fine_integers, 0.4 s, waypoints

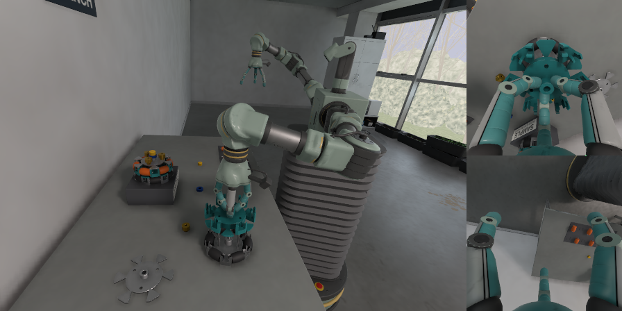R 450 -369 365, 0 0 -100, 0 100 0, 142, tips 0 -82 147, 71 41 147, -71 41 147. L 367 624 136, 0 1 -100, -12 99 1, 17, tips 0 20 145, 12 -6 145, -14 -7 145. Base. Camera 286 1110 513, 16 -90 -41, -98 -20 7
45010,-36934,36546,3,31399,-76,14210,0,-8183,14668,7071,4082,14673,-7071,4080,14674,36661,62376,13639,-1890,31352,133,1698,0,2049,14496,1196,-611,14461,-1369,-738,14536,0,0,0

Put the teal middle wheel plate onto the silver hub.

44998,-36967,36538,1,31399,-46,14210,0,-8180,14669,7067,4080,14675,-7068,4078,14675,36519,61879,13242,-1771,31134,456,215,0,817,13935,-362,152,13491,374,278,13467,13,-17,-3
